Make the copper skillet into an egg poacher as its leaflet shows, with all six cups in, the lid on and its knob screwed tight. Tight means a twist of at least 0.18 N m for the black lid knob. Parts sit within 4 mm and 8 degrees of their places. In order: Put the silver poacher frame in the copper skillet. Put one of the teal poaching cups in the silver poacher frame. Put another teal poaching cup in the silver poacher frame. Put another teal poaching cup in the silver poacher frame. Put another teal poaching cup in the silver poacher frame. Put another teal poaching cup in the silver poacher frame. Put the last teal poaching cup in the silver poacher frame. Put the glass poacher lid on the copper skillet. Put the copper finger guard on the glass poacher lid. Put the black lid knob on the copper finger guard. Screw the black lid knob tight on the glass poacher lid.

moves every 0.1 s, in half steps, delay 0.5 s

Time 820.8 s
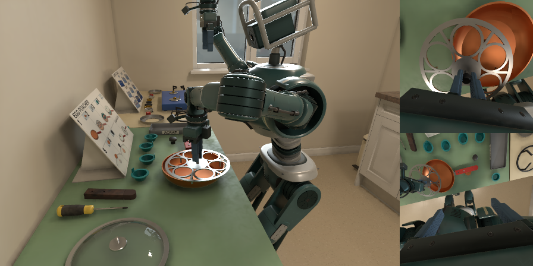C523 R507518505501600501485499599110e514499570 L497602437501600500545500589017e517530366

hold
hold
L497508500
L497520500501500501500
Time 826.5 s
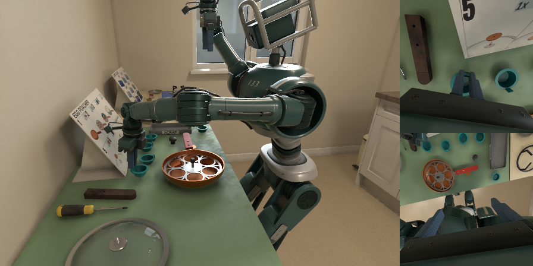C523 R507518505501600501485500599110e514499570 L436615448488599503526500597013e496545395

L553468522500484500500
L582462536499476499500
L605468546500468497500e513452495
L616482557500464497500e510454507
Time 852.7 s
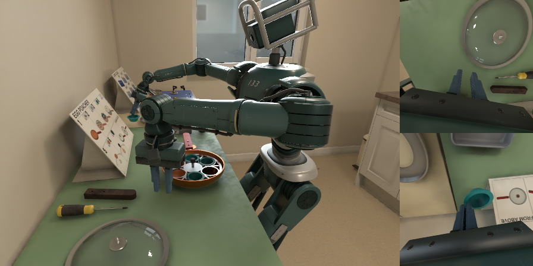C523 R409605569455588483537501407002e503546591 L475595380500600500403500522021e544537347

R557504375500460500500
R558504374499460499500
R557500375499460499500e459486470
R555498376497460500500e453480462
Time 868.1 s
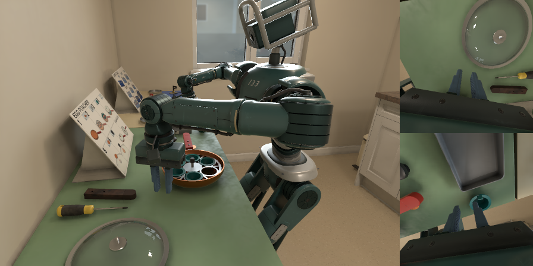C523 R494613558523597498505501600030e536553607 L475595380500600500403500522021e544537347

R501512499500502500500
R503524497
R501530499500502500500
R500528500
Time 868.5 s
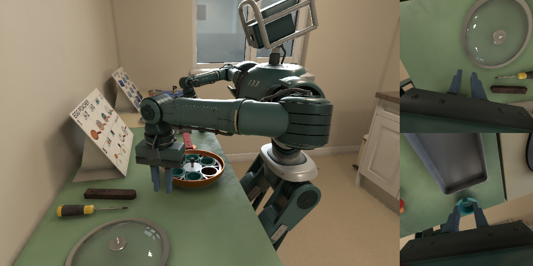C523 R495615565525597499506500600030e543556609 L475595380500600499403500522021e544537347

R500520500
R500512500
R500506500
hold
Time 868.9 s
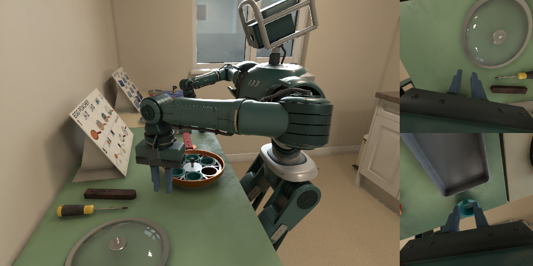C523 R496619565525597499506500600030e543556609 L475595380500600499403500522021e544537347

hold
R500500500500500500470
hold
hold
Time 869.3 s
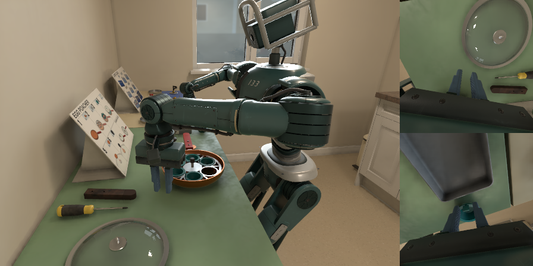C523 R496623565525597498507500600030e542556609 L475595380500600499403500522021e544537347

hold
R500496500
R500476500
R500456503
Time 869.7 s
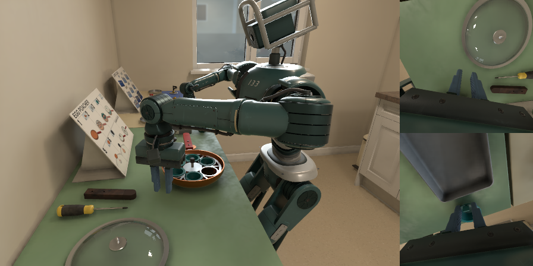C523 R496623565525597498507500600019e542556609 L475595380500600499403500522021e544537347

R500448503
R501454501
R500472500
hold
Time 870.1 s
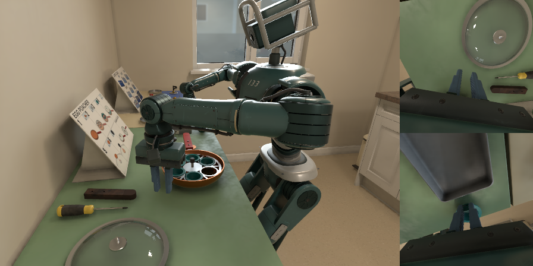C523 R496622565525597498507500600013e542556609 L475595380500600499403500522021e544537347

hold
hold
R501486476
R500470448501498501500
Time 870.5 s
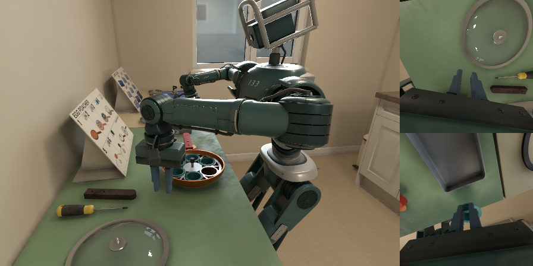C523 R496612565525597498507500600013e544556609 L475595380500600499403500522021e544537347

R497458415
R499456387499498501500e412462477 Le500502500
R504468373497496500500e396452465
R510480367499496501500e388444450
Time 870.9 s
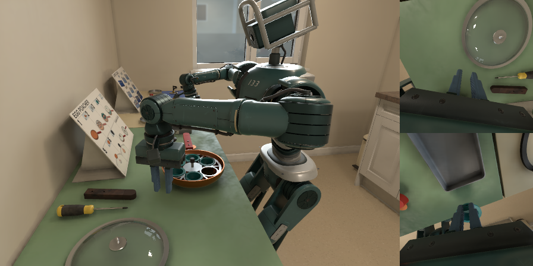C523 R496611565525597498507500600013e544556609 L475595380500600499403500522021e544537347

R515494361497496500500e382446430
R515498361e382452412
R511500362497498500500e388460395
R505502365497496503500e400466382
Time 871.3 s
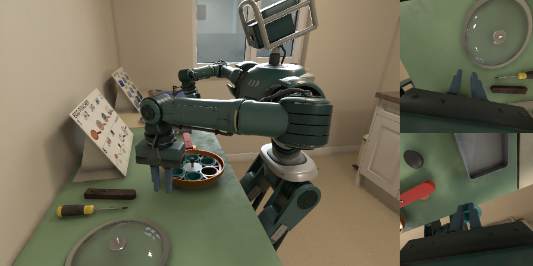C523 R495602544523597500505499600013e530551606 L475596380500600499403500522021e544537347

R503506368e415476377
R503506371496498502500e432482373
R503504368496498502500
R501502364497496503500
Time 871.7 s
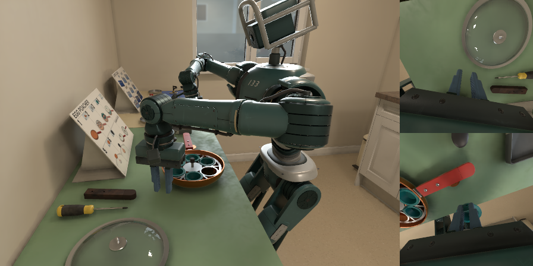C523 R498601515523597500502499600013e504539590 L475595380500600499403500522021e544537347

R503512365
R504524373497498500500e482514373
R505536387496498502500
R503542404497498503500
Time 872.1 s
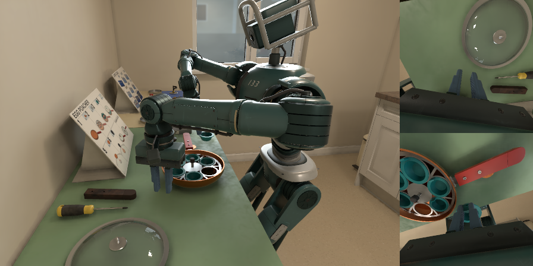C523 R499602486522598500500500600013e485533563 L475595380500600499403500522021e544537347

R502538431499498501500
R500530456
R499518477
hold
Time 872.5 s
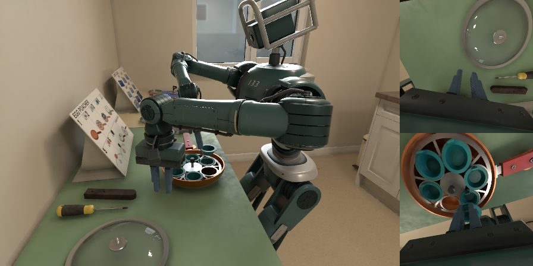C523 R501605458521598500497500600013e478534534 L475596380500600499403500522021e544537347

R499500499499500501500
hold
R499502501
R497510503499498499500
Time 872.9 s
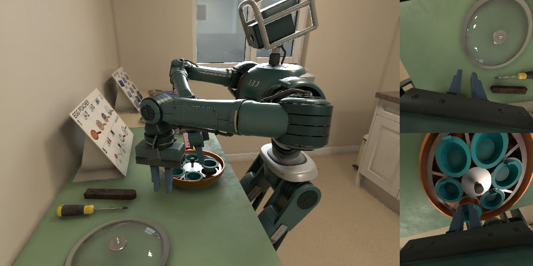C523 R502613445521598500496501600013e478539517 L475595380500600499403500522021e544537347

R496520502
R496528502
R499532501
R499526501497500500500
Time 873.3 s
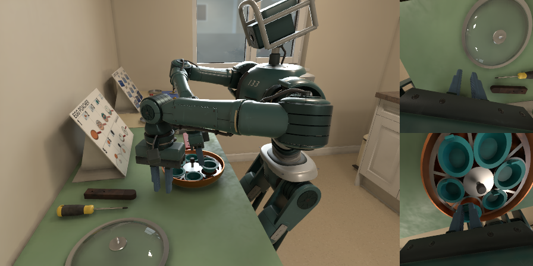C523 R501613444520598499496501600013e478540516 L475595380500600499403500522021e544537347

R499514501
hold
R499504501501500501500
hold
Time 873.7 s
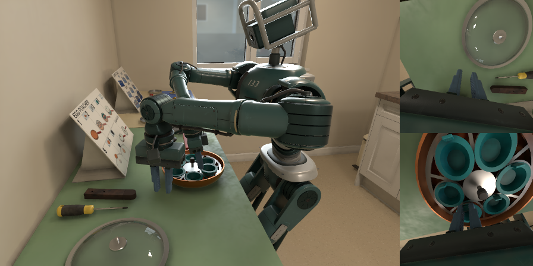C523 R501618445521598499495502600013e478542517 L475595380500600499403500522021e544537347

hold
R500508500
R501510501
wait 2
R503512500
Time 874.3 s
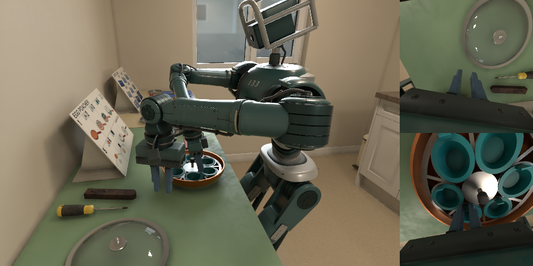C523 R501620445521598498495503600013e477544517 L475595380500600499403500522021e544537347

R504514498
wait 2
R501510499501494499500
R499506501500488497500
hold
R501506501501496499514
R501506501503498500508
hold
R500502500500500500500
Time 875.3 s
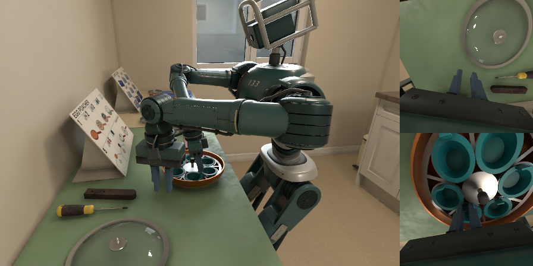C523 R501620445521598499493503600013e477545517 L475595380500600499403500522021e544537347

R500498500
R500484500
R500466503500502503500e503472503
R495450509502510510500e506452508
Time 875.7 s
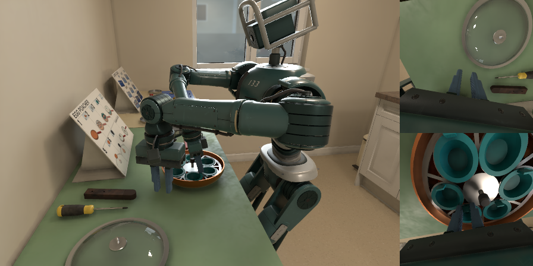C523 R501620445522597500489503599022e477546517 L475595380500600499403500522021e544537347

R486446515503520520515e509440514
R471462525505526527500e510444515
R460484534504528528500e510450518
R467504532502520518500
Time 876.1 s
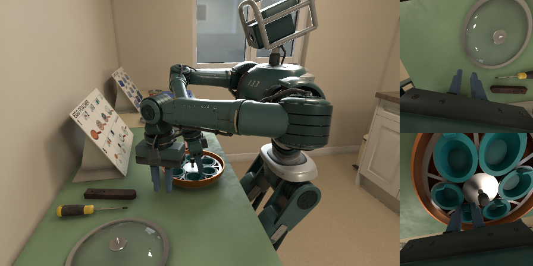C523 R501619445522597500489503599021e477545517 L475595380500600499403500522021e544537347

R479514522
R490512510
hold
hold
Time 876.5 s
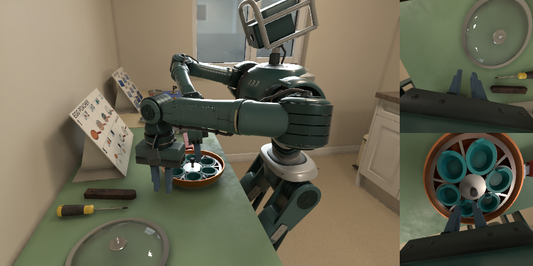C523 R497609448509600500502500600031e479533519 L475595380500600499403500522021e544537347

hold
R500514500
R500526500
R500528500
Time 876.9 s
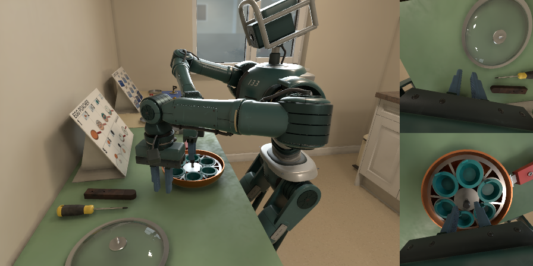C523 R492611453501600500511500599036e479530523 L475596380500600499403500522021e544537347

R500522500
R500516500
R500510500
hold
hold
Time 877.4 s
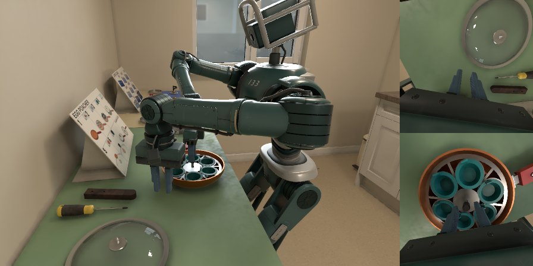C523 R492614453501600500511500599036e479532522 L475595380500600499403500522021e544537347

R501500499501500501464
hold
R500500500500500500500
hold
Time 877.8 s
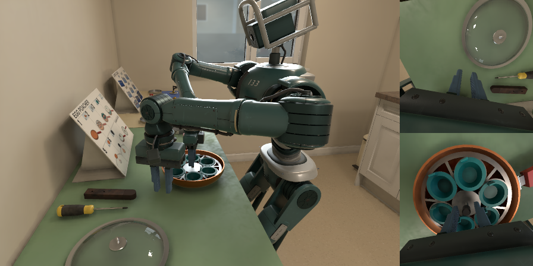C523 R492617454501600500511500599036e479534522 L475595380500600499403500522021e544537347

hold
hold
hold
R500498500500498500500
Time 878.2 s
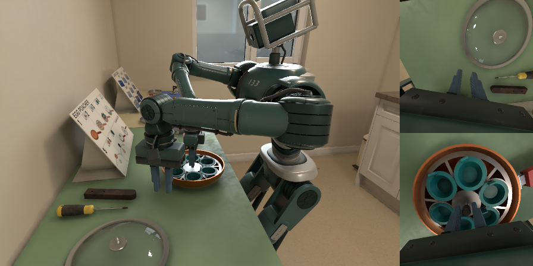C523 R493617453500600501511499599021e479534521 L475595380500600499403500522021e544537347

R501496501500494500500
R501494501500490500500
R503496500500488500500
R503500500
R501504501
hold
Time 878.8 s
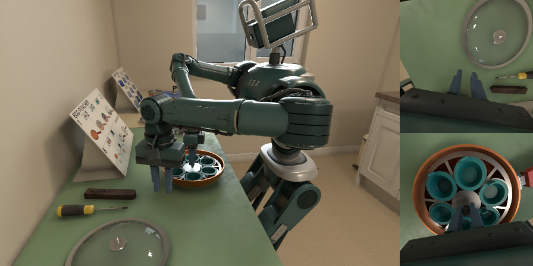C523 R492617454501600501510499600017e479534521 L475596380500600499403500522021e544537347

hold
R501500499
R500500497500498500515
R500500497500498500513
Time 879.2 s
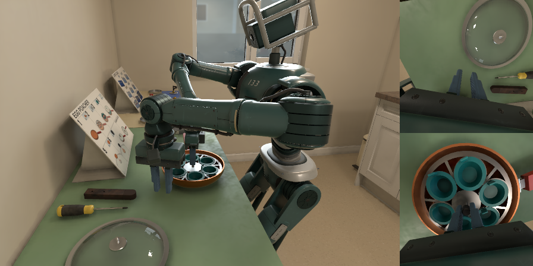C523 R493617454501600501503499600017e479534521 L475595380500600499403500522021e544537347

hold
hold
R500498500
R500480500
R503458497500498500500
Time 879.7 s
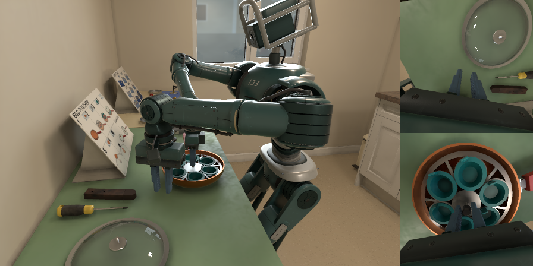C523 R493617453501600501503499600027e478534521 L475595380500600499403500522021e544537347

R511442488500492500500
R522440477500488500500
R533480468500484500500
R538528465500480500500
R526548475500484500500
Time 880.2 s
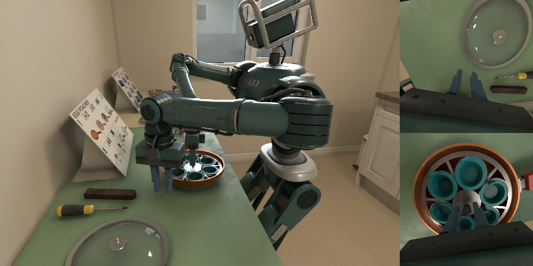C523 R493616453501600501503499600030e479534521 L475596380500600499403500522021e544537347

R511544491500490500500e501518479
R503526497
hold
hold
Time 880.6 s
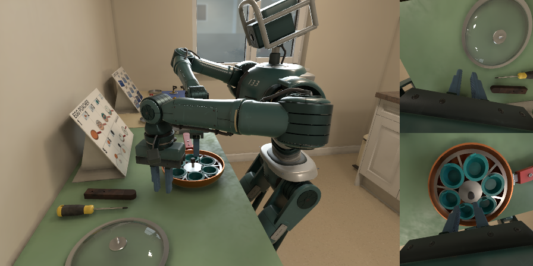C523 R497606449500600501494499600030e480529518 L475595380500600499403500522021e544537347

hold
R501516501
R503530500
R503526500
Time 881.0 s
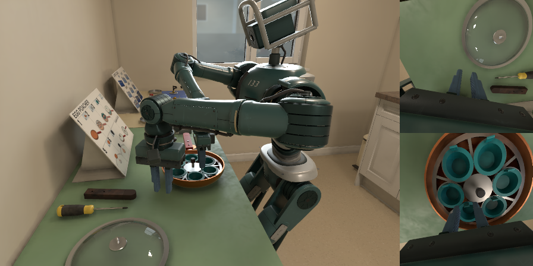C523 R501615446500600501485499599030e481533512 L475596380500600499403500522021e544537347

R501516501
R501508501
hold
hold
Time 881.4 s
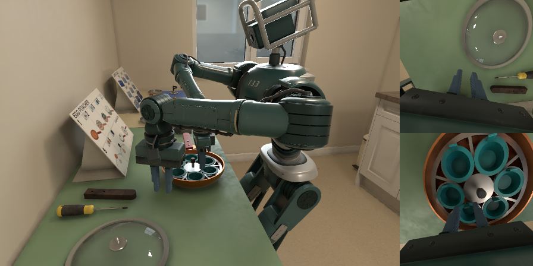C523 R501617446500600501485499599030e480534512 L475595380500600499403500522021e544537347

R500500500500500500470
hold
hold
hold
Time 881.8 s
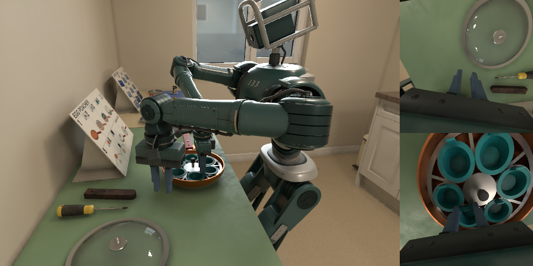C523 R501620446500600501486499599030e480536511 L475595380500600499403500522021e544537347

hold
hold
hold
R501500501
R504498504
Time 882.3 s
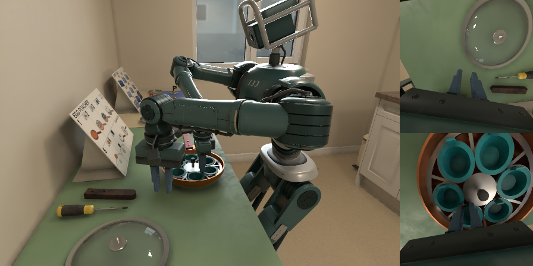C523 R502620446500600501485499599014e480536511 L475595380500600499403500522021e544537347

R503502503
R500506500
hold
R500504500
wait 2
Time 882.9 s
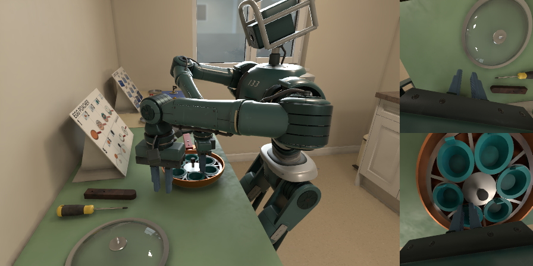C523 R502620446500600501486499599013e480536512 L475595380500600499403500522021e544537347

R500502500500500500514
R500502500500500500508
hold
hold
R501490501 L491504492500494500509
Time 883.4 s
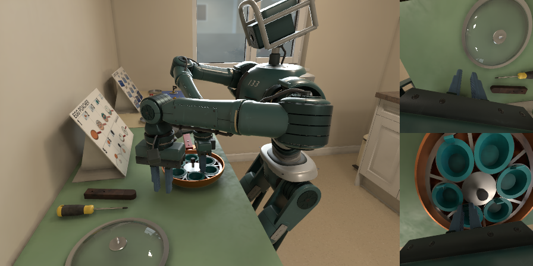C523 R502621446501600501485499599013e480537512 L475595380500600499403500522021e544537347

R500470503 L474514478500486500500
R496450513500510500500 L449528461500478500500
R493436534500526500500 L423542442500468500500
R486428558500542500500 L412548434500464500500
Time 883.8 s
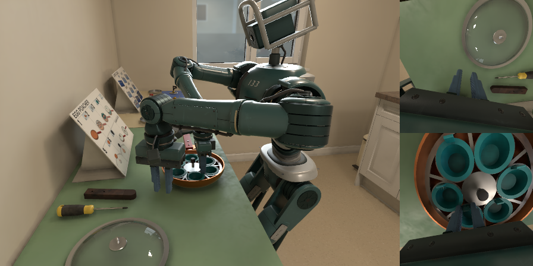C523 R502621446501600501485499599021e480537512 L475596380500600499403500522021e544537347

R481422578500554500500e511440590 L416550435499466501500
R476428593500564500500e519442605 L435542447499476501500
R469440603500568500500e525456617 L456530462499488501500
R467460611501568499500 L474516478
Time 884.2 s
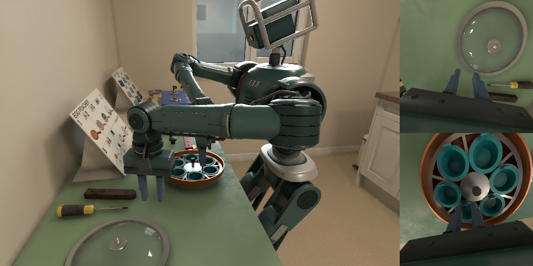C523 R502613448501600501491499600021e480533514 L467600373500600500400500510030e540538348

R466482616501568499500 L490506490
R464496620501566499500
R460500622501566499500e552512620
R461504620503560500500e559516610
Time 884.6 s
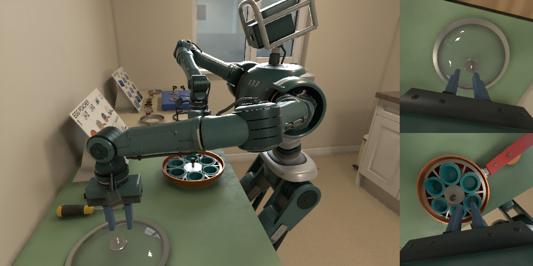C523 R497597466500600500533500594021e483521533 L451610360501600500401501488030e526542355

R468506610503552500500e557526597
R477512588501538501500e548530575
R486518558500520500500e531524546
R493518531 L500502500
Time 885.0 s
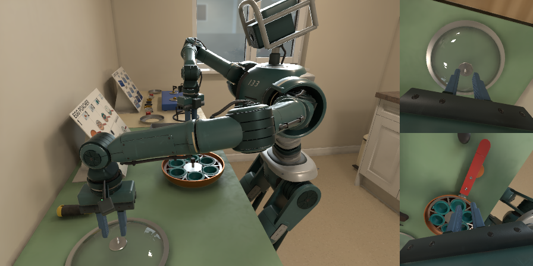C523 R490593491501600499575500566021e490519561 L449611358500600499401500488030e524543356

hold
R497502503503500500500
hold
R500500500
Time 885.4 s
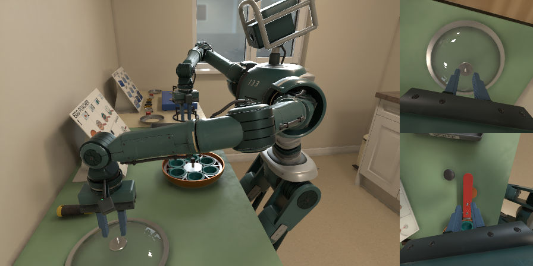C523 R484595512500600499593500537021e502524583 L449611358500600499401500488030e524543356

L501506501
L503516506
L503526506
L503530503
